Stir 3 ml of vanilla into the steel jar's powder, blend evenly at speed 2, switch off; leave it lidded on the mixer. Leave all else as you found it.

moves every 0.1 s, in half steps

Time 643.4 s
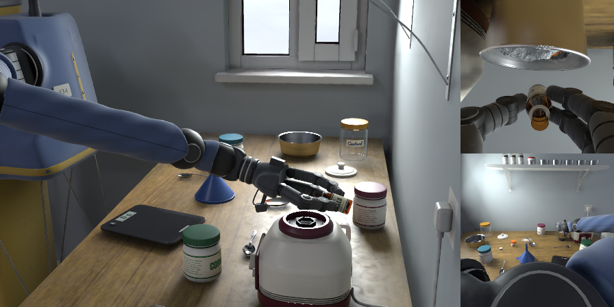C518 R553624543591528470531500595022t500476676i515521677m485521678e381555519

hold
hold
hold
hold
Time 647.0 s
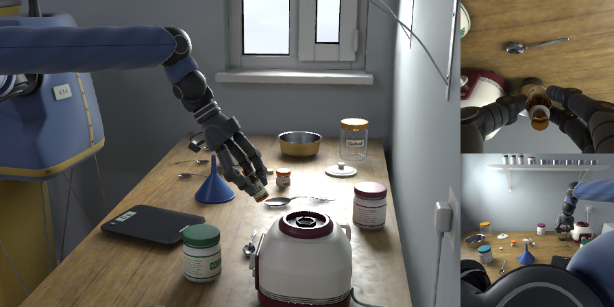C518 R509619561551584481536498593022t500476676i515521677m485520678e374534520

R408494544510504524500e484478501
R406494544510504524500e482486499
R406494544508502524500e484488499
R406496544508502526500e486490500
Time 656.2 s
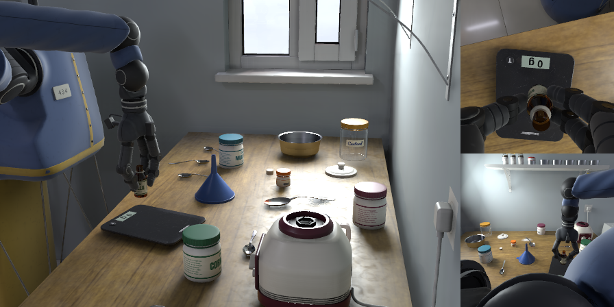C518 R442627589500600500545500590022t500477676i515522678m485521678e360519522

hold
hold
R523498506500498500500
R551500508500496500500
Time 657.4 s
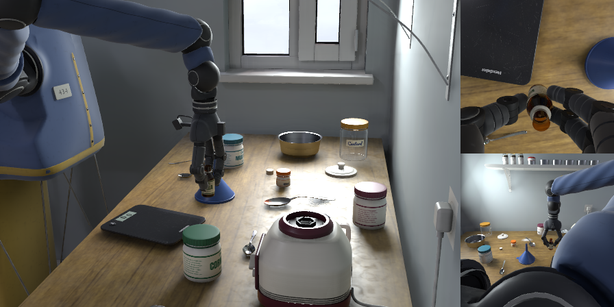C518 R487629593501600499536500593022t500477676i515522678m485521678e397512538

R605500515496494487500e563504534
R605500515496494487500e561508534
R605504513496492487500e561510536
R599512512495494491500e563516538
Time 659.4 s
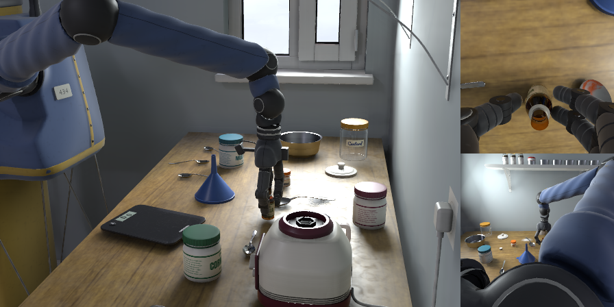C518 R523647596500600500530500596044t500466676i515532678m485532678e428522555

hold
hold
hold
hold
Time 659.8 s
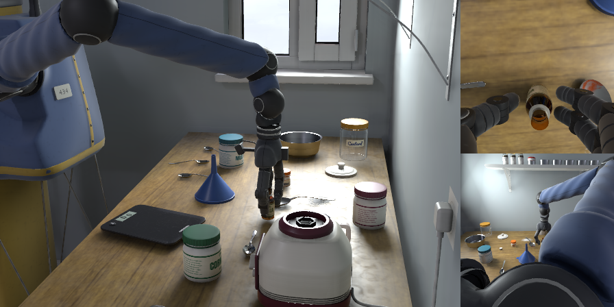C518 R523647595500600500530500596048t500464676i515534678m485535678e428522555

hold
hold
hold
hold
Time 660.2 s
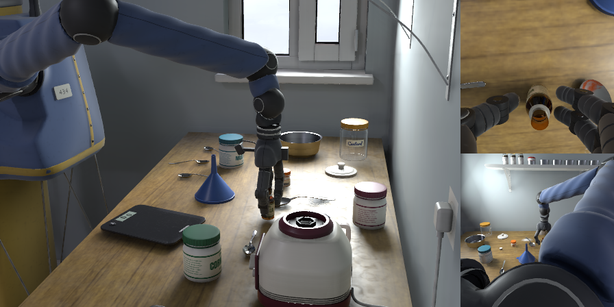C518 R523647595500600500530500596048t500464676i515534678m485535678e428522555

hold
hold
hold
hold
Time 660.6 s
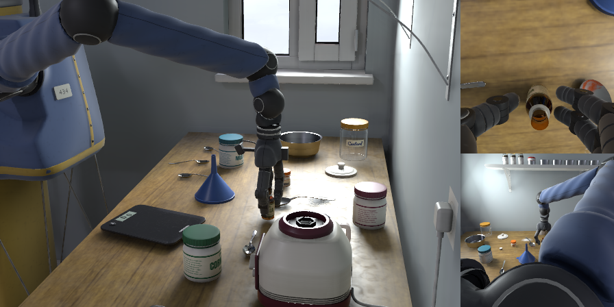C518 R523647595500600500530500596048t500464676i515534678m485535678e428522555

R500472502
R499444504
R495420505499500496500e479460503
R489412504496498489500e462452494
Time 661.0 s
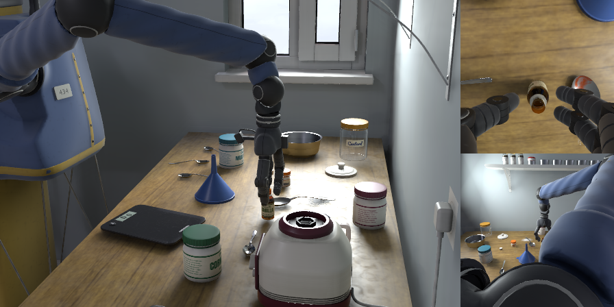C518 R523637596501600500530500596048t500464676i515534678m485535678e425517555

R477420503492496474500
R467442501489488464500
R470466483494466471500
R480484462498446486500e429506448
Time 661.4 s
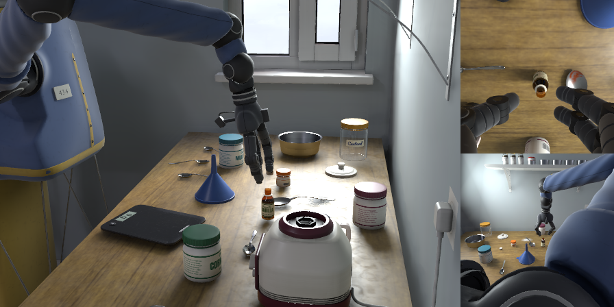C518 R518623594522597496517500599048t500464676i515535678m485535678e408510545

R487496451501436496500e442510458
R489496452500432500500e456530459
R488496449500432502500e464544458
R488496449500434502500e474528472
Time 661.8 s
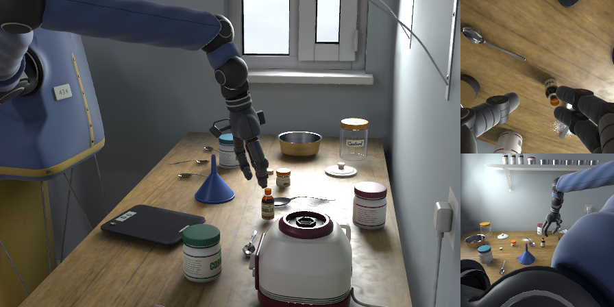C518 R515623583522597507468501595048t500464676i515535678m485535678e397515537

R487498451500434502500e484514485
R491498454500434502500e494524487
R493500454498432502500e505522493
R495502457498434502500e513502506
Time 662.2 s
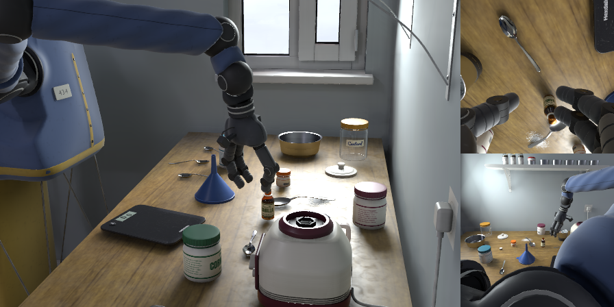C518 R513624573515598516426500567048t500464676i515535678m485535678e395518534

R496502461496438501500e521502509
R497500467496444499500e523514506
R494502471498452502500e523508508
R496500477498460502500
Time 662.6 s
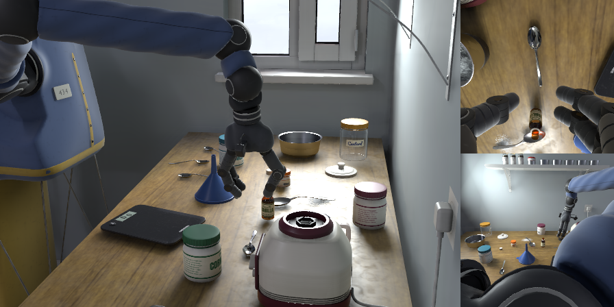C518 R512625564506598519405500530048t500464676i515535678m485535678e398519535

R499498484498470500500
R497498491498478500500
R497498495
hold
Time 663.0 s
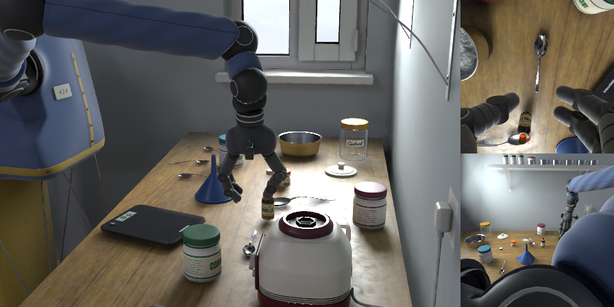C518 R512625561503598519401500513048t500464676i515535678m485535678e400517537

hold
R500496502
hold
hold
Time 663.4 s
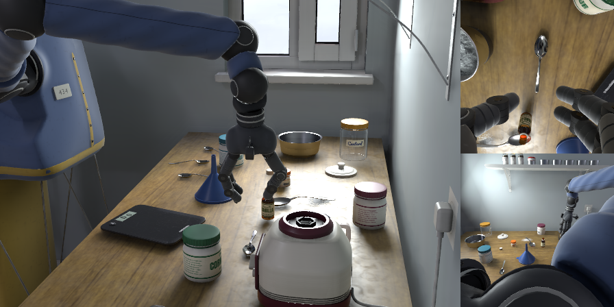C518 R512625561503598519401500513048t500464676i515535678m485535678e401517537

Rt500498501i500502501m500501501
Rt500487504i500513503m500512503
Rt500468506i500529505m500532505
Rt500455501i500546501m500541501
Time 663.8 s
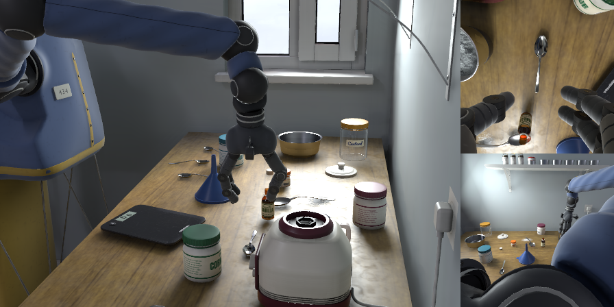C518 R512625561503598519401500514074t500451681i515547681m485547682e401517537

Rt500461497i500543497m500539497
Rm500527495
Rt500486496m500516496
Rt500492497
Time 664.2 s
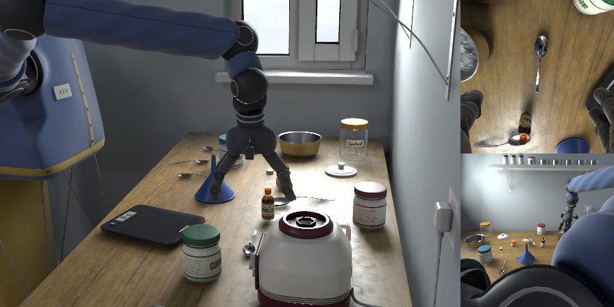C518 R512625561503598519401500514152t500412678i515589679m485588679e401517537

Rt500495498
Rt500499500m500501500
hold
hold
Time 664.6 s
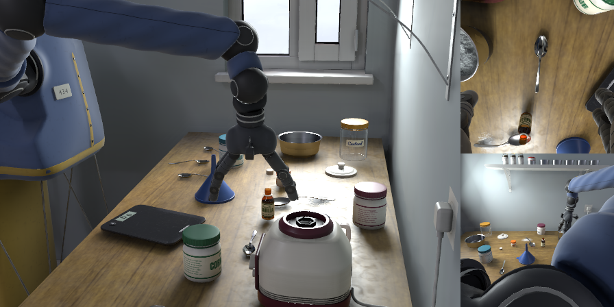C518 R512625561503598519401500514152t500407676i515590678m485591678e401517537

hold
hold
hold
hold
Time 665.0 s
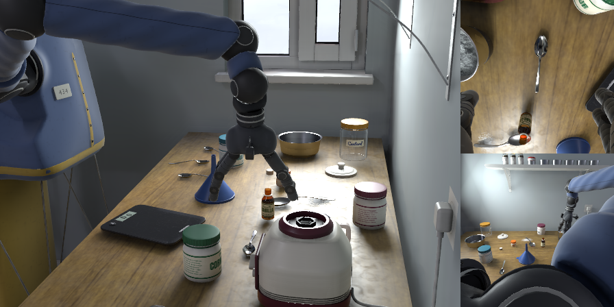C518 R512625561503598519401500514152t500408677i515590678m485590678e401517537

hold
hold
R497516506494500501500t500502500i500499500m500498500
R496536510489500502500t500510500i500491500m500490500
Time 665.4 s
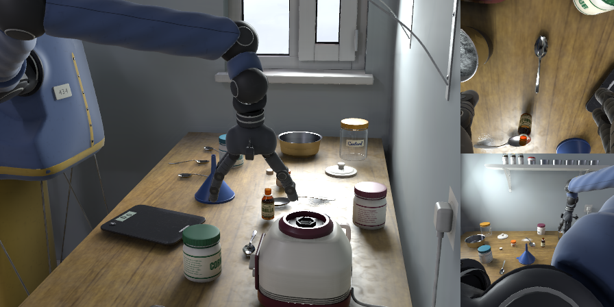C518 R512627561502599517401500514152t500408677i515589678m485590678e401517538

R498546512488500502500t500512500i500489500m500488500
R498546510486502502500t500511499i500490499m500489499
R498546512486502502500t500508499i500490499m500489499
R498544512486500500500t500507500i500489500m500488500e526512512
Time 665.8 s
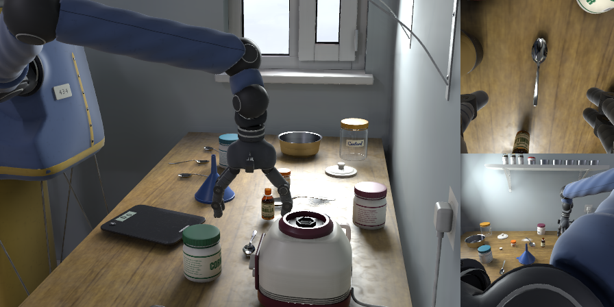C518 R511637563500600507401499514131t500422677i515576678m485575678e406520539

R496544510488500500500t500506500i500488500m500487500e526512512
R496538510489500502500t500506500i500488500m500487500
R497522506492502501500t500507500i500489500m500487500
Rt500508500i500488500m500487500
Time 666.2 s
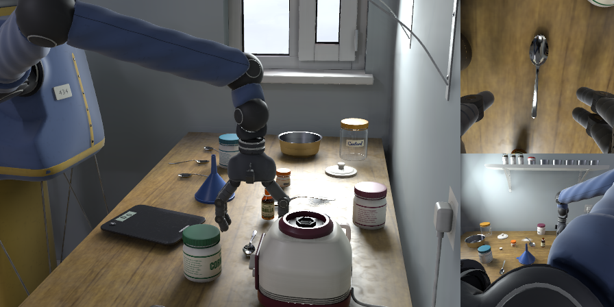C518 R511646564500600500401500515108t500430677i515561678m485559678e410521542

Rt500508500i500488500m500487500
Rt500509500i500488500m500487495
Rt500509500i500488494m500488490
Rt500510499i500488488m500487483
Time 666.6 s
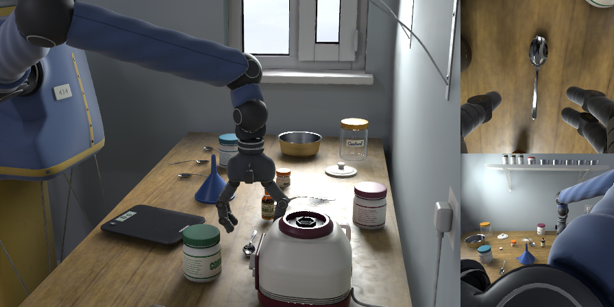C518 R511646564500600499401500515081t500440677i515547677m485542673e410521542

Rt500510500i500487483m500489487
Rt500510498i500489487m500490492
Rt500512490i500490493m500490498
Rt500512486i500490498m500494499
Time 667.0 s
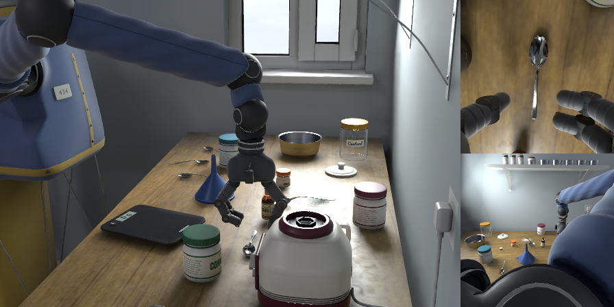C518 R511646564500600499401500515054t500454674i515531660m485529660e410521542

Rt500512485i500495500m500495500
Rt500510491i500495500m500496500
Rt500508495i500496500
Rt500507499i500497500
